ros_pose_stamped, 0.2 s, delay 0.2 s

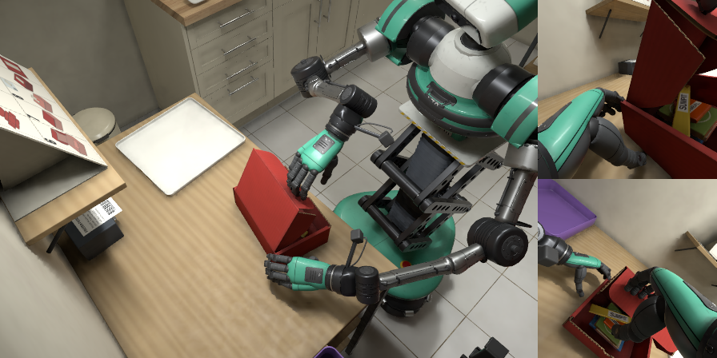R 529 29 1026, 17 3 -98, 97 16 17, 61, tips 14 9 125, 21 84 125, 4 85 126, -13 86 122, -28 87 109. L 638 90 865, 3 -66 -75, -85 38 -37, 83, tips 15 2 124, 21 -96 125, 4 -96 126, -12 -96 122, -28 -96 107. Base. Camera 887 446 1785, -30 -52 -80, -85 53 -3
right_pose: {position: {x: 0.5286, y: 0.0286, z: 1.0258}, orientation: {x: 0.643, y: 0.761, z: 0.066, w: 0.056}}
right_gripper: {position: 0.0609}
right_thumb: {thumb_x: 0.0144, thumb_y: 0.0089, thumb_z: 0.1248}
right_index: {index_x: 0.0209, index_y: 0.0841, index_z: 0.1254}
right_middle: {middle_x: 0.0045, middle_y: 0.0853, middle_z: 0.1258}
right_ring: {ring_x: -0.0130, ring_y: 0.0856, ring_z: 0.1222}
right_little: {little_x: -0.0275, little_y: 0.0870, little_z: 0.1093}
left_pose: {position: {x: 0.6384, y: 0.0898, z: 0.8651}, orientation: {x: 0.456, y: -0.816, z: 0.317, w: 0.161}}
left_gripper: {position: 0.0830}
left_thumb: {thumb_x: 0.0151, thumb_y: 0.0021, thumb_z: 0.1239}
left_index: {index_x: 0.0206, index_y: -0.0956, index_z: 0.1252}
left_middle: {middle_x: 0.0044, middle_y: -0.0961, middle_z: 0.1256}
left_ring: {ring_x: -0.0125, ring_y: -0.0964, ring_z: 0.1217}
left_little: {little_x: -0.0276, little_y: -0.0961, little_z: 0.1065}
base: {forward: 0.0000, left: 0.0000, turn_left: 0.000}

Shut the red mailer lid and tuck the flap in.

right_pose: {position: {x: 0.5454, y: 0.0283, z: 1.0920}, orientation: {x: 0.648, y: 0.759, z: 0.048, w: 0.039}}
right_gripper: {position: 0.0617}
right_thumb: {thumb_x: 0.0143, thumb_y: 0.0092, thumb_z: 0.1250}
right_index: {index_x: 0.0209, index_y: 0.0838, index_z: 0.1253}
right_middle: {middle_x: 0.0037, middle_y: 0.0862, middle_z: 0.1257}
right_ring: {ring_x: -0.0128, ring_y: 0.0852, ring_z: 0.1219}
right_little: {little_x: -0.0275, little_y: 0.0867, little_z: 0.1092}
left_pose: {position: {x: 0.6393, y: 0.0901, z: 0.8649}, orientation: {x: 0.456, y: -0.816, z: 0.317, w: 0.162}}
left_gripper: {position: 0.0829}
left_thumb: {thumb_x: 0.0151, thumb_y: 0.0026, thumb_z: 0.1243}
left_index: {index_x: 0.0216, index_y: -0.0956, index_z: 0.1252}
left_middle: {middle_x: 0.0044, middle_y: -0.0956, middle_z: 0.1256}
left_ring: {ring_x: -0.0124, ring_y: -0.0969, ring_z: 0.1221}
left_little: {little_x: -0.0279, little_y: -0.0966, little_z: 0.1061}
